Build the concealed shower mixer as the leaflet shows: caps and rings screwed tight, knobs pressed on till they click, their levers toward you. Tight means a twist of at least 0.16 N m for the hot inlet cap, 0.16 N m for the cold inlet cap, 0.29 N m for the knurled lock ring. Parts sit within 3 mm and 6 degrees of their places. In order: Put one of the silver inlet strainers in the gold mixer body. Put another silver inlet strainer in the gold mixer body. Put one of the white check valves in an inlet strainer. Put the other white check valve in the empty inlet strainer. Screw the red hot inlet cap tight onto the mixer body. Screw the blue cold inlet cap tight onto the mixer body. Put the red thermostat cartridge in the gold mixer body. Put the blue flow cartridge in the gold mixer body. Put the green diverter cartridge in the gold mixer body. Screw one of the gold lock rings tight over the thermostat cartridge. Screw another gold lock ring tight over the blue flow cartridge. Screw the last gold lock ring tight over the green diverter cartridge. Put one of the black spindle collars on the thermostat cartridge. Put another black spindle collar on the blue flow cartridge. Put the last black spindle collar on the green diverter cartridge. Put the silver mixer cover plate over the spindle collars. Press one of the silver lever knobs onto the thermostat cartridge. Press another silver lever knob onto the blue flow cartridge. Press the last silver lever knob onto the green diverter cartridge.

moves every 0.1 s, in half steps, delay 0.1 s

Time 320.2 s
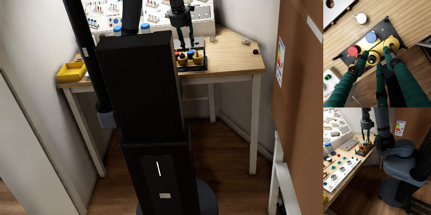C537 R511676598509599514600491502044e467573553

R610502514494482502500
R612504510493482500500
R614504509494480499500
R612502510496480501500
R609502512496482501500
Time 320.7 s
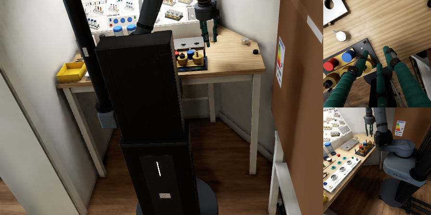C537 R541677601505600508598493521044e493580563

R604502512496482501500
R603502514496480501500
R605500514497480502500
R607500513497482502500
R609500512498482501500
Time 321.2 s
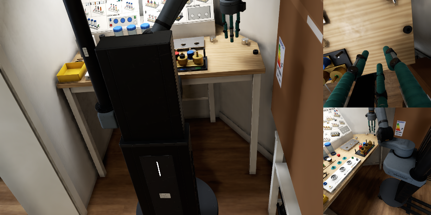C537 R573677605501600502592498540044e521592570

R604502512498482501500
R589504508498484501500
R577508507498486501500
R561520505500488500500
R544540505
